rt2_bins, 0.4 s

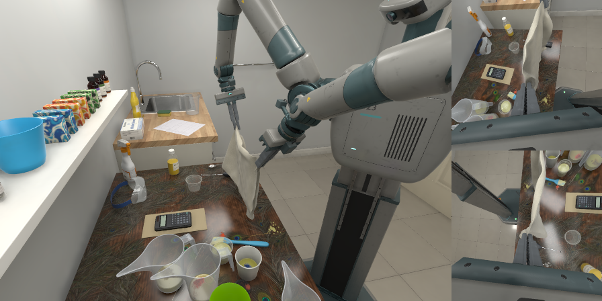R 15 -549 1107, 7 33 -94, 65 -73 -20, 3. L 234 -321 1104, -14 -52 -84, -91 41 -10, 3. Camera 862 -37 1508, -73 -50 -46, -56 83 0

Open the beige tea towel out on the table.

0 127 127 130 129 126 131 245 129 128 130 128 127 125 245
